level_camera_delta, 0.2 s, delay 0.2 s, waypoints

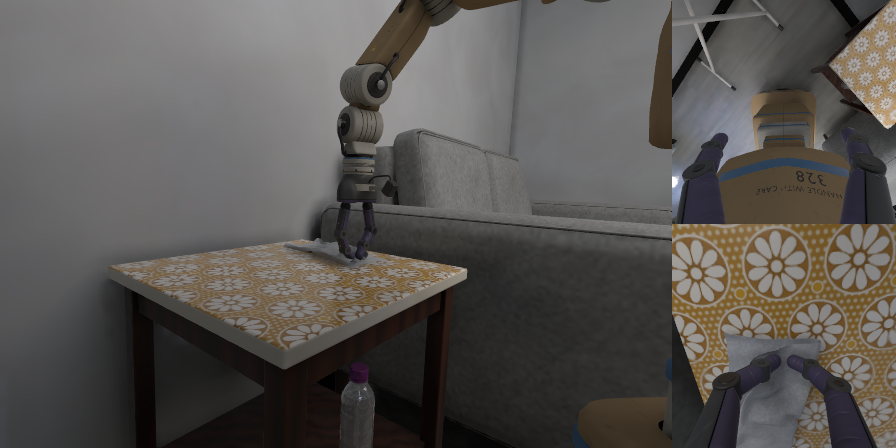R 41 130 677, 0 100 -1, -73 0 -68, 6, tips 0 -11 146, 0 11 146. L 92 -268 116, 0 100 0, -9 0 100, 126, tips 0 75 146, 0 -74 147. Camera 650, 0 11 99, 100 -3 0

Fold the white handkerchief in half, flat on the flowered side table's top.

R500501500500500500501t500500500i500499500 L500500500500500500500
